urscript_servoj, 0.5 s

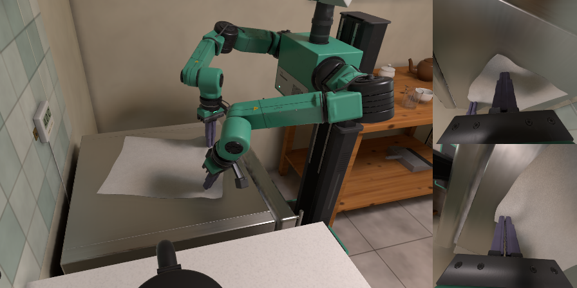R joints 102 5 -109 69 -72 78 -54, 435 68 25, 0 0 -100, 91 41 -1, 3. L joints -47 115 37 103 122 -55 -46, 495 275 27, 17 -39 -91, 91 41 0, 0. Torso joints 690. Camera 657 911 598, -23 -80 -55, -96 26 2
servoj([1.7826, 0.0819, -1.9016, 1.1978, -1.2547, 1.3654, -0.9409]) # right
rq_move(247) # right
servoj([-0.8288, 2.0011, 0.6517, 1.8057, 2.1240, -0.9598, -0.7975]) # left
rq_move(255) # left
set_torso([0.690])

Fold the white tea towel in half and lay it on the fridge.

servoj([1.8105, 0.0866, -1.8819, 1.2023, -1.2403, 1.3957, -0.9400]) # right
rq_move(238) # right
servoj([-0.7866, 1.9914, 0.6593, 1.8128, 2.1279, -1.0062, -0.7827]) # left
rq_move(253) # left
